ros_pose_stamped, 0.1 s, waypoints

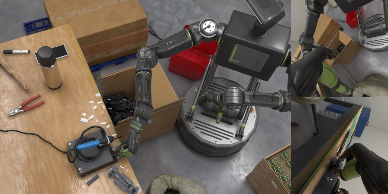R 712 -405 781, 59 -65 -48, 69 71 -11, 3, tips 17 32 124, 17 58 125, 6 44 65, -10 41 58, -22 41 52. L 436 -78 957, 26 0 -97, 82 53 22, 96, tips 15 12 123, 21 -106 124, 4 -107 126, -13 -107 122, -28 -104 102. Camera 1244 -156 2335, -48 -13 -87, -36 93 5
right_pose: {position: {x: 0.7120, y: -0.4053, z: 0.7808}, orientation: {x: 0.297, y: 0.806, z: -0.236, w: 0.454}}
right_gripper: {position: 0.0035}
right_thumb: {thumb_x: 0.0166, thumb_y: 0.0325, thumb_z: 0.1243}
right_index: {index_x: 0.0172, index_y: 0.0579, index_z: 0.1254}
right_middle: {middle_x: 0.0063, middle_y: 0.0440, middle_z: 0.0647}
right_ring: {ring_x: -0.0096, ring_y: 0.0409, ring_z: 0.0575}
right_little: {little_x: -0.0215, little_y: 0.0409, little_z: 0.0523}
left_pose: {position: {x: 0.4363, y: -0.0780, z: 0.9573}, orientation: {x: 0.480, y: 0.868, z: 0.063, w: 0.112}}
left_gripper: {position: 0.0960}
left_thumb: {thumb_x: 0.0154, thumb_y: 0.0124, thumb_z: 0.1227}
left_index: {index_x: 0.0212, index_y: -0.1059, index_z: 0.1242}
left_middle: {middle_x: 0.0036, middle_y: -0.1068, middle_z: 0.1257}
left_ring: {ring_x: -0.0126, ring_y: -0.1069, ring_z: 0.1216}
left_little: {little_x: -0.0284, little_y: -0.1042, little_z: 0.1023}

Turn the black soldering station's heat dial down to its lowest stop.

right_pose: {position: {x: 0.7115, y: -0.4058, z: 0.7825}, orientation: {x: 0.138, y: 0.854, z: -0.302, w: 0.401}}
right_gripper: {position: 0.0000}
right_thumb: {thumb_x: 0.0163, thumb_y: 0.0500, thumb_z: 0.1184}
right_index: {index_x: 0.0182, index_y: 0.0418, index_z: 0.1193}
right_middle: {middle_x: 0.0063, middle_y: 0.0450, middle_z: 0.0634}
right_ring: {ring_x: -0.0106, ring_y: 0.0418, ring_z: 0.0558}
right_little: {little_x: -0.0212, little_y: 0.0408, little_z: 0.0524}
left_pose: {position: {x: 0.4356, y: -0.0791, z: 0.9574}, orientation: {x: 0.479, y: 0.868, z: 0.064, w: 0.111}}
left_thumb: {thumb_x: 0.0166, thumb_y: 0.0134, thumb_z: 0.1227}
left_index: {index_x: 0.0214, index_y: -0.1055, index_z: 0.1240}
left_middle: {middle_x: 0.0037, middle_y: -0.1074, middle_z: 0.1248}
left_ring: {ring_x: -0.0126, ring_y: -0.1073, ring_z: 0.1210}
left_little: {little_x: -0.0282, little_y: -0.1043, little_z: 0.1025}
